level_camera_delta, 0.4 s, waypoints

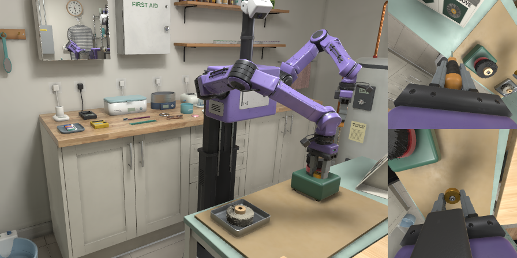R 478 480 1066, 0 100 0, 56 0 -83, 38. L 683 335 1370, 0 100 0, -43 0 -90, 30. Base. Camera 657, 1 29 96, 100 -2 0

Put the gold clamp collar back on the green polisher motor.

R507441522500500500490 L500500500500500500491 B500500500
